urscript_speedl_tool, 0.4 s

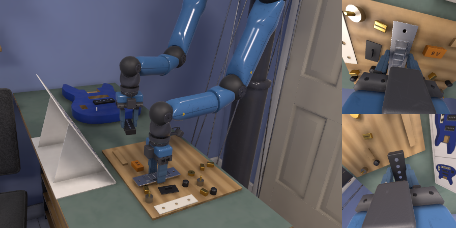R -122 542 1141, 0 100 0, -95 0 -31, 37. L -1 624 930, 0 100 1, -51 -1 86, 50. Base. Camera 652, 3 40 92, 100 -7 0

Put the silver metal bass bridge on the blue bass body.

speedl(in_tool([-0.092, 0.012, 0.000, 0.00, 0.00, 0.27]), a=5) # right
rq_move(189) # right
speedl(in_tool([-0.002, 0.025, -0.099, 0.00, 0.00, 0.00]), a=5) # left
rq_move(158) # left
set_base([0.000, 0.000, 0.000])
